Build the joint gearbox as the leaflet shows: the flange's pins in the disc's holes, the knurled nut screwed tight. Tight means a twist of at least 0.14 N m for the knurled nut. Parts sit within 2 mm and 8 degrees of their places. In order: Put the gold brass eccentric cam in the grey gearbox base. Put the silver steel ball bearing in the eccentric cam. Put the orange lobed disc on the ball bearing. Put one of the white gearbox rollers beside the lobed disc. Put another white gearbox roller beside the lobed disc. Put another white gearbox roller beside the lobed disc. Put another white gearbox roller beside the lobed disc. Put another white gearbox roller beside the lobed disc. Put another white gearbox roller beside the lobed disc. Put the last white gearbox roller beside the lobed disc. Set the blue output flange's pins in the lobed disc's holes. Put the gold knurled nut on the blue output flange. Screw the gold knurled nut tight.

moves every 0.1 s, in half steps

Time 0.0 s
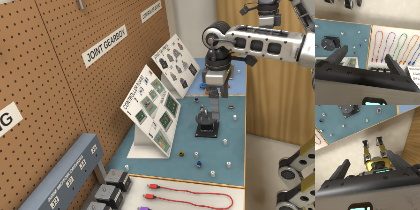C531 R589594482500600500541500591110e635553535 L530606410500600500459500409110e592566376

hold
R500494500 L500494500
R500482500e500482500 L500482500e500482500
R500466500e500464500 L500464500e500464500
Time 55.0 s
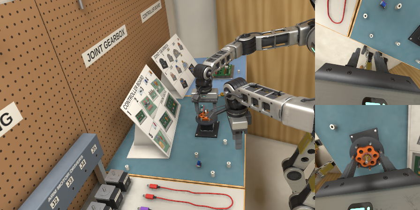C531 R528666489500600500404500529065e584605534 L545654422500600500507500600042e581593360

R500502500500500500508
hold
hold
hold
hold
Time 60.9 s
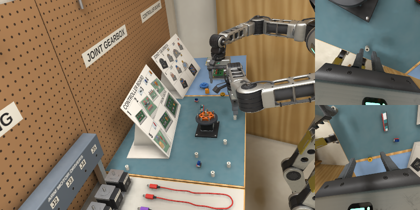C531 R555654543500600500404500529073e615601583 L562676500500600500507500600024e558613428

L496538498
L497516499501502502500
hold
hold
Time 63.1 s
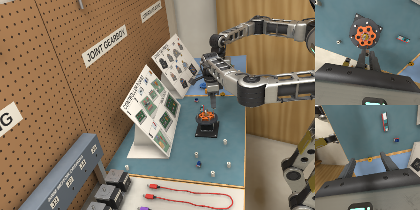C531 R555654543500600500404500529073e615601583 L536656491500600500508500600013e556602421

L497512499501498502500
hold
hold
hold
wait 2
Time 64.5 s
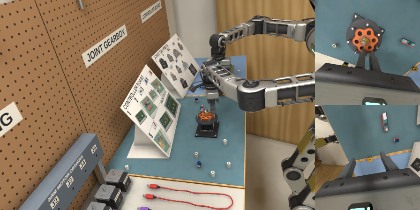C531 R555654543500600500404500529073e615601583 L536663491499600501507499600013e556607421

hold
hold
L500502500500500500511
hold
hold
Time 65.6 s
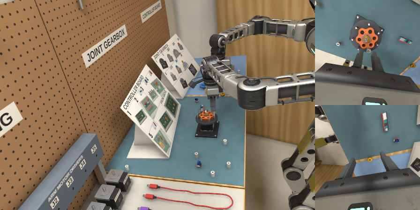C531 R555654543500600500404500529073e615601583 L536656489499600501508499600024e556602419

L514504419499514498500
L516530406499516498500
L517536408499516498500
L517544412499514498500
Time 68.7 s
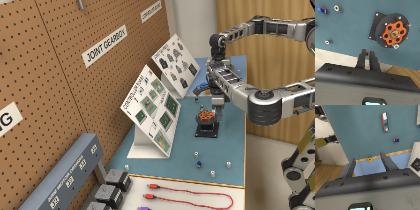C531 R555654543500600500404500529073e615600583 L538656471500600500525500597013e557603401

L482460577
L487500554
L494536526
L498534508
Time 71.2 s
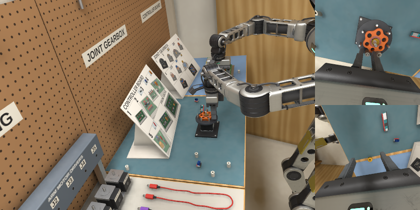C531 R555654543500600500404500529073e615600583 L535664483500600500525500597024e556606414

L494458494500498500500
L486426480500494500500
L469448453500482500500e500468463
L453494430500472500500
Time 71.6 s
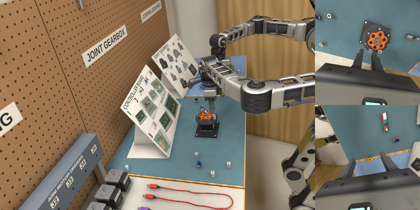C531 R555654543500600500404500529073e615600583 L533654480499600500521500598024e556601410

L442520418500466500500
L440526415500466500500
L442526414500466500500
L442528414500466500500
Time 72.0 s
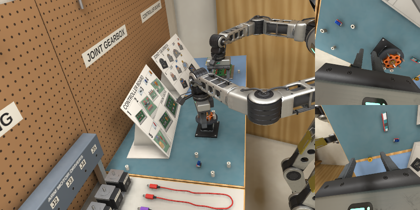C531 R555654543500600500404500529073e615601583 L519659459500600500493500600024e558604398

L444532417500468500500
L450542427500472500500e506512478
L470556455500482500500e505514488
L490566483e501526502
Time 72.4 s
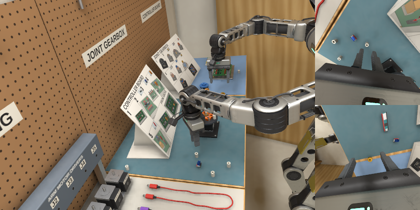C531 R555654543500600500404500529073e615601583 L510666445500600500474500596024e559607393

L498546497
hold
hold
hold
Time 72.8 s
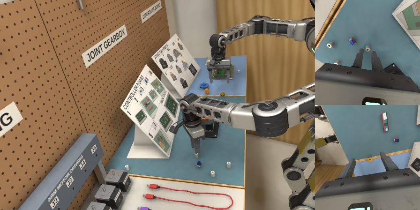C531 R555654543500600500404500529073e615600583 L509674444500600500473500596024e560610393

L500500500
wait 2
L500524500
L498546501
L500538500
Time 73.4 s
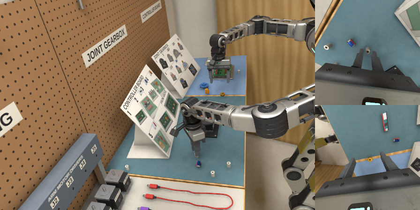C531 R555654543500600500404500529073e615600583 L509677444500600500473500596024e560612394

L500516500
hold
hold
L500500500500500500476
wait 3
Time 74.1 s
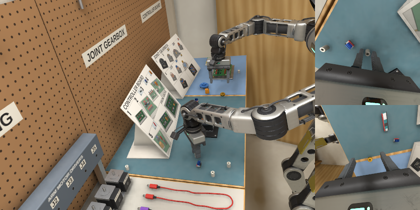C531 R555654543500600500404500529073e615600583 L509681444500600500473500596024e560613394

hold
hold
hold
hold
L499458503
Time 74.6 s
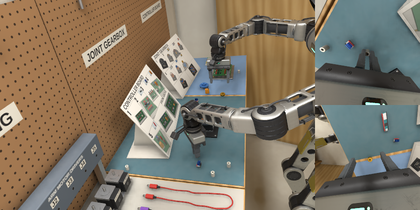C531 R555654543500600500404500529073e615600583 L509681444500600500473500596012e560613394

L502418508
L508408526
L517422546e490460522
L521438566
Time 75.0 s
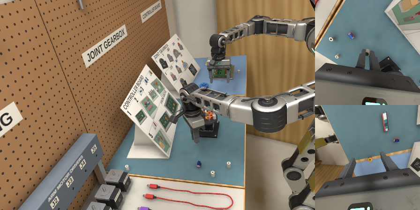C531 R555654543500600500404500529073e615600583 L511663449500600500473500596012e559605395

L527454579
L528462585
L529464587
L529466587
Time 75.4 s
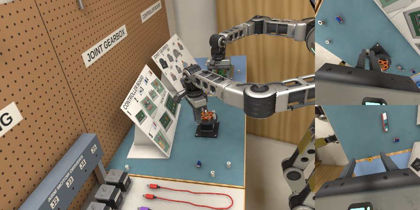C531 R555654543500600500404500529073e615600583 L516655465500600500473500596012e556602407

L529474583
L518508556
L509540527e500514521
L502536508
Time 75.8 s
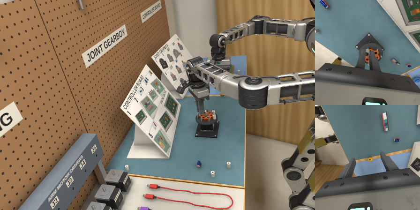C531 R555654543500600500404500529073e615600583 L521655480500600500473500596012e556602417

hold
hold
hold
L500502500
hold
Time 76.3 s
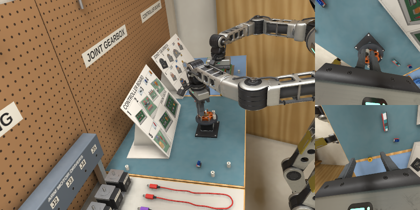C531 R555654543500600500404500529073e615600583 L521657480500600500473500596012e556603417

hold
hold
L500504500
L499508498
L499512498
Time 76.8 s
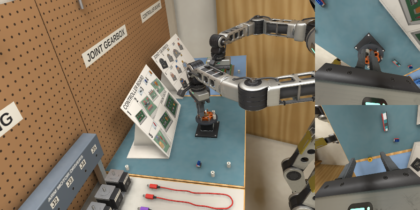C531 R555654543500600500404500529073e615600583 L521658480500600500473500596012e556603417

L500516500
L500526500
L499532498
L500522500
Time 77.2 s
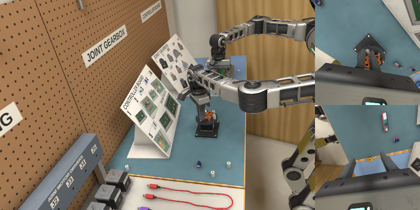C531 R555654543500600500404500529073e615600583 L521663480500600500473500596012e556606417

hold
hold
L500502500500500500512
hold
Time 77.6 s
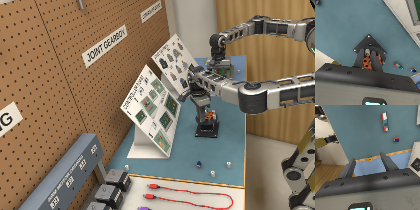C531 R555654543500600500404500529073e615600583 L521664480500600500473500596024e556606417

hold
L500498500
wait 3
L501460490
L507426475
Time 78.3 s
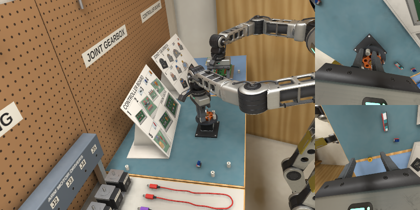C531 R555654543500600500404500529073e615600583 L521661479500600500473500596024e556605416

L517446444e499470438
L524492417
L527516402
L529522401
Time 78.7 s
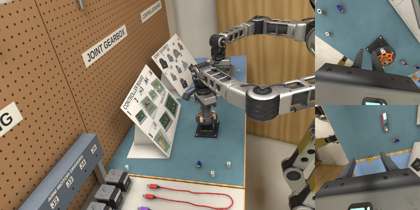C531 R555654543500600500404500529073e615601583 L526655464499600500473499596024e558602399

L530522403
L529524401
L529522401e542500412
L529524401
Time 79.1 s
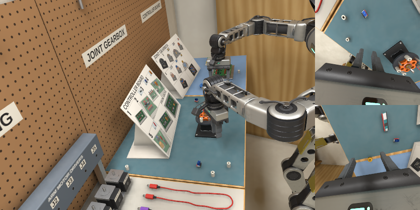C531 R555654543500600500404500529073e615601583 L532660442500600501473499596024e566604378

L527530406
L524540417
L516554447
L507564480
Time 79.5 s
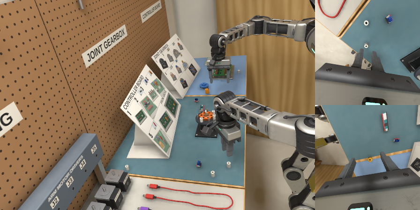C531 R555654543500600500404500529073e615601583 L537668425500600501473499596024e576606365

L501544497
hold
L500500500
hold
hold
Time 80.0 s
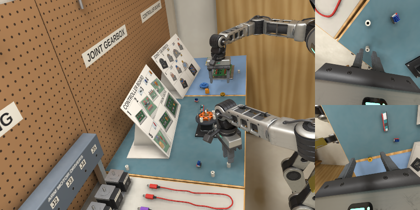C531 R555654543500600500404500529073e615601583 L537674425500600500473500596024e576608365

L500524500
L502544499
L502538499
L500516500
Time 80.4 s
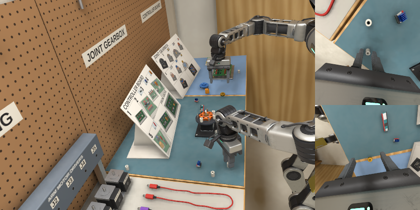C531 R555654543500600500404500529073e615601583 L537680425500600500473500596024e575611365

hold
hold
L500500500500500500476
hold
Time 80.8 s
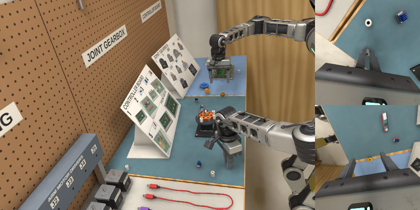C531 R555654543500600500404500529073e615601583 L537681425500600500473500596013e575611365

hold
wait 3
L499456503
L499416510
L495408532e482468517
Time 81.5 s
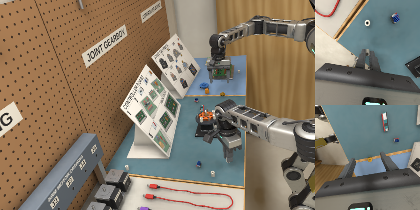C531 R555654543500600500404500529073e615601583 L537672426500600500473500596012e575608365

L491424558e464468541
L485444580e455480558
L485462591e450488574
L485472596e452490582
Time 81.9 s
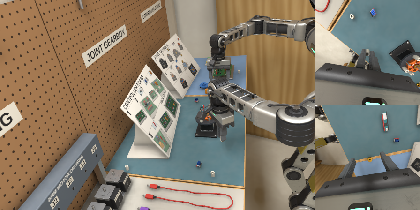C531 R555654543500600500404500529073e615600583 L534659442500600500473500596012e566603377

L485474598
L485474598
L485474598
L485474598
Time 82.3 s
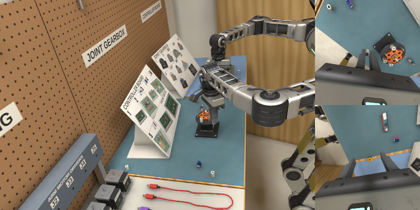C531 R555654543500600500404500529073e615601583 L532654460501600500473500596012e558601397

L486480593
L490512563
L493542532
L497536511
